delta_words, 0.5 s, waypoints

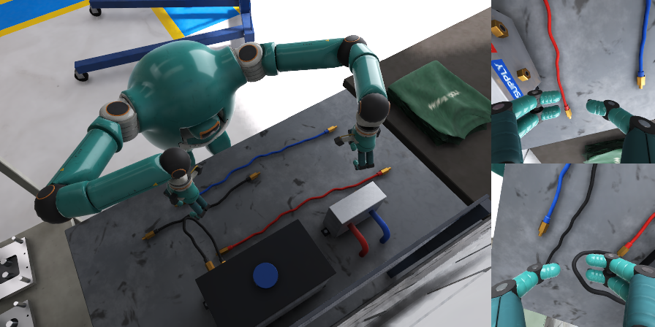R -214 882 383, -7 100 -7, 88 3 -47, 33, tips 0 -26 129, 12 24 131, -12 24 131. L 294 869 539, 6 100 3, -17 -2 99, 33, tips 0 26 129, 12 -24 130, -12 -24 131. Base. Camera 998, -4 86 52, 100 5 0

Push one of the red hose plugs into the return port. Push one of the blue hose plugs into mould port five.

R left 39 down 57 away 70 cw 33 tipleft 2t500500500i500500500m500501500 L right 119 down 69 away 9 tipaway 5 ccw 17 tipright 2t500501500i500500500m500500500
